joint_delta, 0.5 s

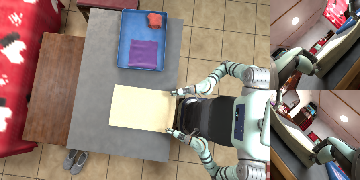R joints 9 27 -28 138 6 -69 55, 448 -122 855, 55 16 -82, 80 17 57, 2, tips 13 32 104, 18 45 104, 3 47 104. L joints 11 24 -30 138 3 -71 56, 449 106 856, 56 -16 -82, -80 16 -58, 7, tips 13 -29 104, 18 -46 104, 4 -50 105. Torso joints 189. Base. Camera 674 21 2034, 2 -12 -99, -99 -13 0

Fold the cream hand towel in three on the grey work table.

R647447594474786230522498t500502499i500497499m500501500 L641438601473781234510496t500497500i500501500m500502499 B500500500
